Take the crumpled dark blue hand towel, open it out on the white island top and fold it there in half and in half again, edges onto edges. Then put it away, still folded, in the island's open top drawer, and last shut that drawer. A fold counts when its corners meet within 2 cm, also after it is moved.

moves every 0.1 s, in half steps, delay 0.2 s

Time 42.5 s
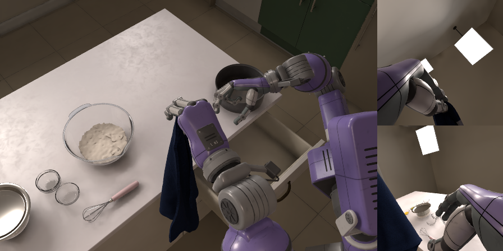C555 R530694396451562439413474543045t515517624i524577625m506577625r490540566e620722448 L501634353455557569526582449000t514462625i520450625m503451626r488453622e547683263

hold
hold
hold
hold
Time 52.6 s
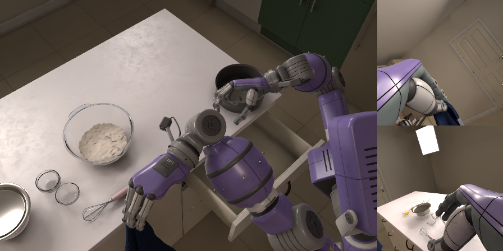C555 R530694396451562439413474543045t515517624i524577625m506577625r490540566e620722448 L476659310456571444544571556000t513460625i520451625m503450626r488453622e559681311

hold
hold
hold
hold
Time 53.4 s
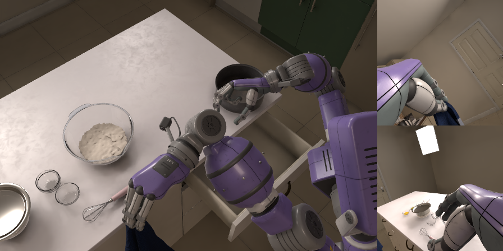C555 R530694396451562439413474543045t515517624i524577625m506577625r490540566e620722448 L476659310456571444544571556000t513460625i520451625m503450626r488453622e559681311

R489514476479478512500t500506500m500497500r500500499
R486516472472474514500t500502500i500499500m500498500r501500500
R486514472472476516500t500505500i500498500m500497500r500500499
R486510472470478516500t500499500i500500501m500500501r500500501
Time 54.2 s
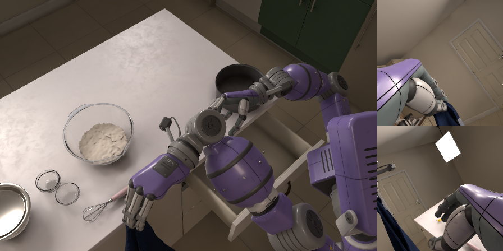C555 R526697386462532413409470528039t515520624i524574626m506574625r490540566e624729448 L476659310456571444544571556000t513460625i520451625m503450626r488453622e559682311

R488496477466488514500
R488496484471492512500
R491498489478494510500
R492498491481496509500
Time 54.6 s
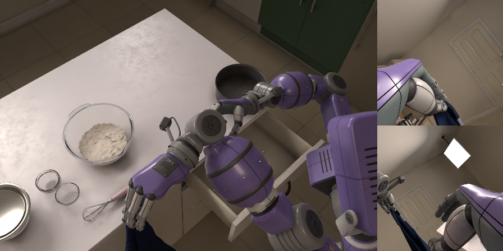C555 R524695381468506405410467528040t515519624i524574625m506574625r490540567e624730448 L476659310456571444544571556000t513460625i520451625m503450626r488453622e559682311

R492498491481496507500
R490502491479496506500
R491502489479496506500
R490502486479496506500
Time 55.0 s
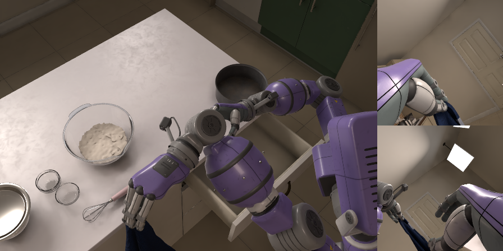C555 R523694379471491405411465530040t515519624i524574625m506574625r490540567e620734448 L476659310456571444544571556000t513460625i520451625m503450626r488453622e559682311

R486502483475496505500
R480504477469496505500
R476508471463498505500
R473512466461500503500
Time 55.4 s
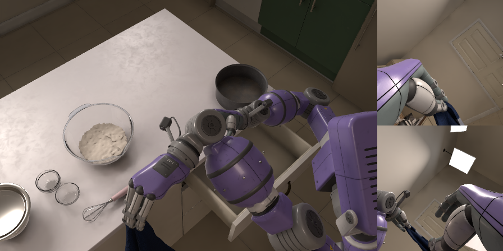C555 R520694376475474407412467533040t515519624i524574625m506574625r490540567e613746445 L476659310456571444544571556000t513460625i520451625m503450626r488453622e559682311

R470520457461500498500e438574449
R464528449463502492500e440556452
R463540438466504487500e442536459
R464552428472506483500e442516465
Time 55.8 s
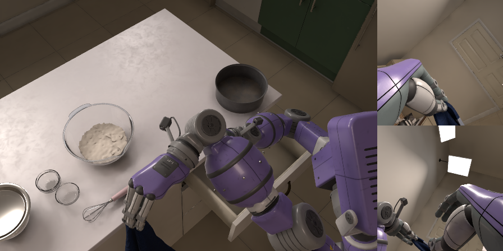C555 R514696369475449417412477541040t515519624i524574625m506574625r490540567e600763436 L476659310456571444544571556000t513460625i520451625m503450626r488453622e559682311

R469562425481508479500e443500474
R473568425491510476500e445490481 Le498498493
R481576429500512473500e449486482
R487578435507514473500e455486482 Le499496491
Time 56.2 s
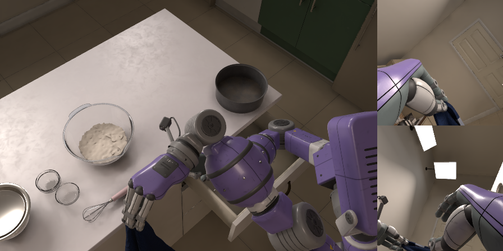C555 R506707355465439429412496548040t515519624i524574625m506574625r490540567e588768428 L476659310456571444544571556000t513460625i520451625m503450626r488453622e559682312

R493584441515516473500e458482487 L501500503
R498584453522516476500e463474492 Le497494491
R502584467530518478500e469470499 Le497498491
R505576483531518481500e475470500
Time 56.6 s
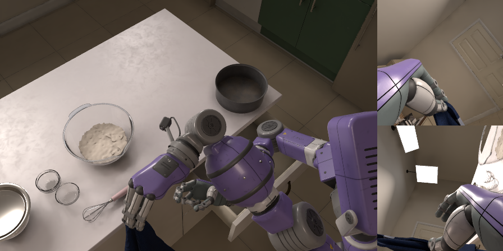C555 R503723342447451431418508557040t515519624i524574625m506574625r490540567e579765424 L476659310456571444544571556000t513460625i520451625m503450626r488453622e560682312

R507572492533518483500e478470504 Le495494488
R506566500531518487500e472458504 Le497496489
R503550503526514491500e470456501
R501526503514508496500e481472500 Le502502501
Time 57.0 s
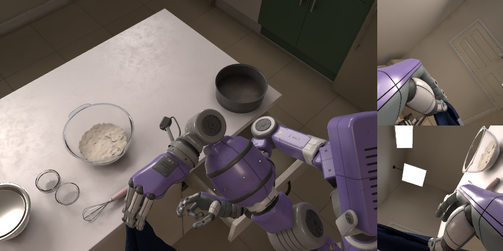C555 R504740339433474430427504569040t515519624i524574625m506574625r490540567e573760424 L476659311456571444544571555000t513460625i520451625m503450626r488453622e559682312

Re494492500
R501500498501500498500 Le497498489
hold
R500498500
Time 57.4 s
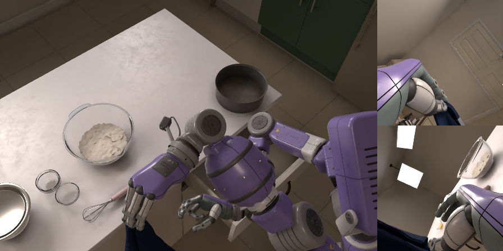C555 R504745339429482432431500572040t515519624i524574625m506574625r490540567e569754424 L476659310456571444544571556000t513460625i520451625m503450626r488453622e560682312

Le499496489
hold
hold
hold
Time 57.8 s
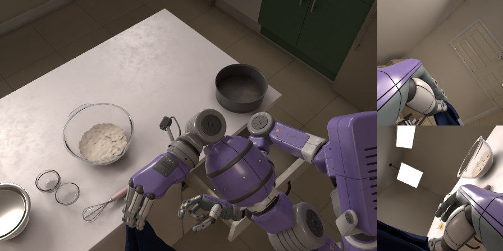C555 R504745339429483432431500572040t515519624i524574625m506574625r490540567e569754424 L476659311456571444544571555000t513460625i520451625m503450626r488453622e559682311

hold
hold
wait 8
R481496481500512500500t500502500i500498500m500498500e457490463
R464494461500526500500t500505500i500495500m500495500e419480424 Le500504500
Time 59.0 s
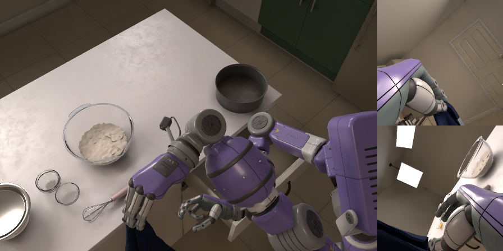C555 R504745339429483432431500572040t515519624i524574625m506574625r490540567e569754424 L476659310456571444544571555000t513460625i520451625m503450626r488453622e559681311

R456492448500532500500m500495500e408476400
R456492448500532500500t500504500i500495500m500495500e422478396 Le495496488
R459490456500526500500t500501500i500499500m500499500e443484409 L502500501e497496489
R463490463500522500500t500506499i500497499m500497499r500500499e461488425 Le497494489
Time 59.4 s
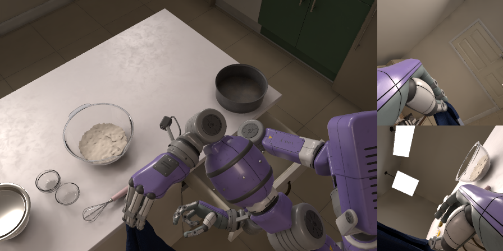C555 R498744333420482443442500581032t515523624i524570625m506570625r490540567e557750411 L476659310456571444544571556000t513460625i520451625m503450626r488453622e560682312

R466494475t500501500i500498500m500498500e477494453
R471496485t500504499m500497499 Le500500500
R472498489t501511497i499494499m500494498r500500497
R473496487t500501500i500499500m500499500r500500501
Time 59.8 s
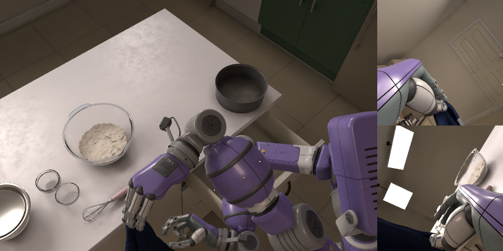C555 R490742326412482456455500589025t515527624i524567625m506567625r490540566e548748396 L476659310456571444544571556000t513460625i520451625m503450626r488453622e559682312

R473498487t501506499i500497499m500497499r500500499
R473498492t499494502i501503501m500504502r500500502e490482486
R472498495m500503501e488472490 Le501500498
R471498499e492478493
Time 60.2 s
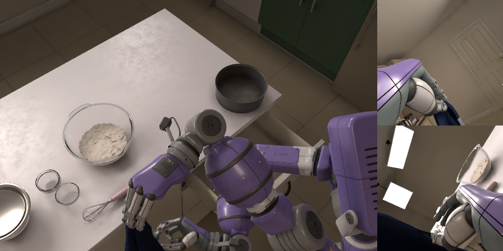C555 R484742323412482456455500589017t515532623i523564625m506564624r490540565e547747393 L476659310456571444544571556000t513460625i520451625m503450626r488453622e559681311

R481500500
hold
hold
hold
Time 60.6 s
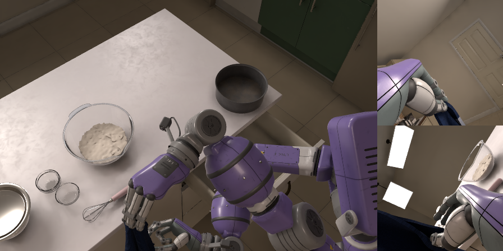C555 R479742323412482455455500589024t515528624i524566625m506567625r490540566e545743392 L476659310456571444544571556000t513460625i520451625m503450626r488453622e559682312

hold
hold
hold
hold
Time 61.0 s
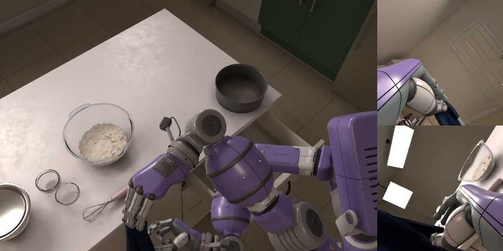C555 R479742323412482455455500589024t515528624i524566625m506567625r490540566e545743392 L476659310456571444544571556000t513460625i520451625m503450626r488453622e559682312

hold
hold
hold
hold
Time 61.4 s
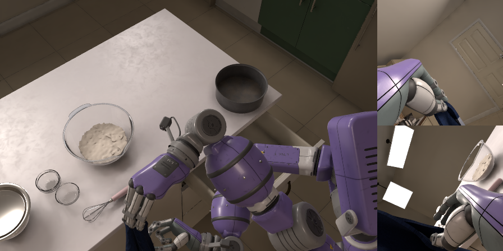C555 R479742323412482455455500589024t515528624i524566625m506567625r490540566e545743392 L476659310456571444544571556000t513460625i520451625m503450626r488453622e560682312

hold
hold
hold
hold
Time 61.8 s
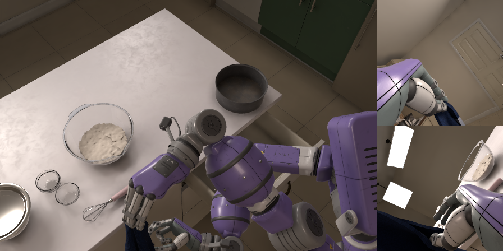C555 R479742323412482455455500589024t515528624i524566625m506567625r490540566e545743392 L476659310456571444544571556000t513460625i520451625m503450626r488453622e560682312

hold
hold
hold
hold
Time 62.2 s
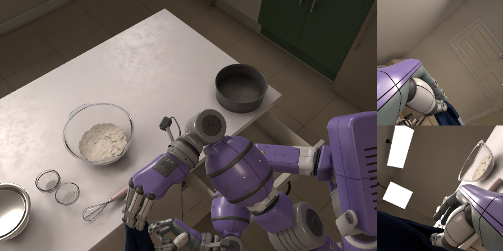C555 R479742323412482455455500589024t515528624i524566625m506567625r490540566e545743392 L476659310456571444544571556000t513460625i520451625m503450626r488453622e560682312

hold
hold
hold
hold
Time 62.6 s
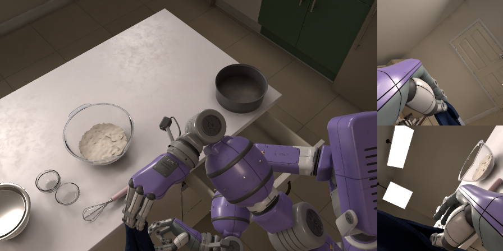C555 R479742323412482455455500589024t515528624i524566625m506567625r490540566e545743392 L476659310456571444544571556000t513460625i520451625m503450626r488453622e559682312

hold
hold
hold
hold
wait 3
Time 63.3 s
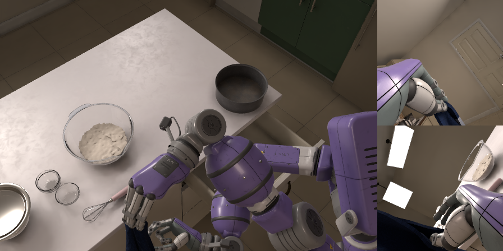C555 R479742323412482455455500589024t515528624i524566625m506567625r490540566e545743392 L476659310456571444544571556000t513460625i520451625m503450626r488453622e559682312

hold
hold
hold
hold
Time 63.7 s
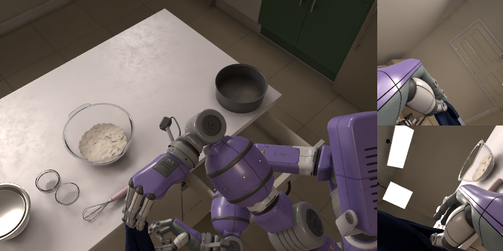C555 R479742323412482455455500589024t515528624i524566625m506567625r490540566e545743392 L476659310456571444544571556000t513460625i520451625m503450626r488453622e559682312

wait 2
R496496499t500504500i500496500m500497500
R492494498t500505500i500495500m500495500e494484494
R495494496t500505500i500494500 Le497496491
Rt500504500i500494500m500495500
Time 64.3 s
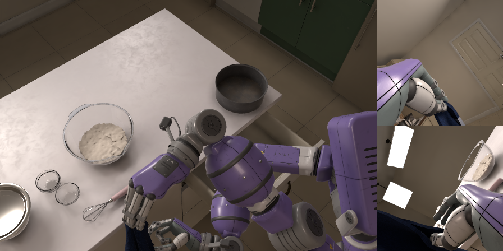C555 R478741323412482455455500589021t515529624i524565626m506566625r490540566e545743392 L476659310456571444544571556000t513460625i520451625m503450626r488453622e559682312

Rt500504500i500494500m500495500
R500500500t500504500i500494500m500495500
Rt500504500i500494500m500495500
Rt500504500i500494500m500495500
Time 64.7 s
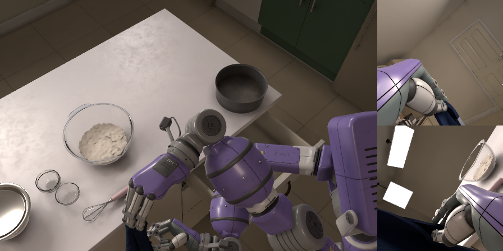C555 R478741322412482455455500589009t515535624i524557626m506559625r490540566e544741391 L476659310456571444544571556000t513460625i520451625m503450626r488453622e559681311

Rt500504500i500494499m500495500
Rt500504500i499493499m500495500
Rt500505500m500494500
Rt500507500m500494500
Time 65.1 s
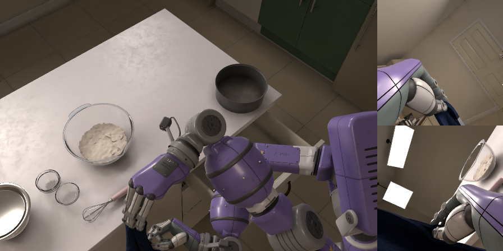C555 R478741322412482455455500589000t515538625i525551626m506554626r490540566e544741391 L476659310456571444544571556000t513460625i520451625m503450626r488453622e559681311

Rt501508498m500496498
Rt502519493i497492497m499491495r500500498
Rt503529488i496487495m498486492r500500497
Rt504531486i495486494m498484491
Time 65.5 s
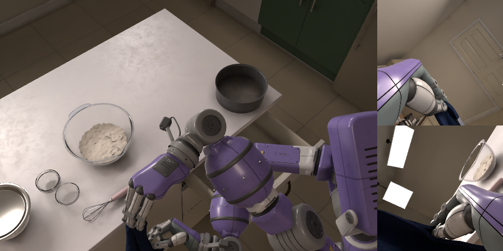C555 R478741322412482455455500589000t514538626i524550625m507552627r490540566e544741391 L476659310456571444544571556000t513460625i520451625m503450626r488453622e559681311

Rr500500497
Ri494489495r500500497
hold
Rr500500497
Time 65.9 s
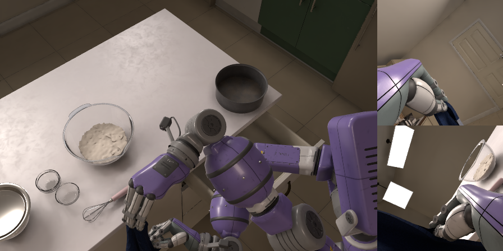C555 R478741322412482455455500589000t513539625i526546624m505552627r490540563e544741391 L476659310456571444544571556000t513460625i520451625m503450626r488453622e559681311

hold
Rr500501497
Rr500501497
hold
Rr500501498
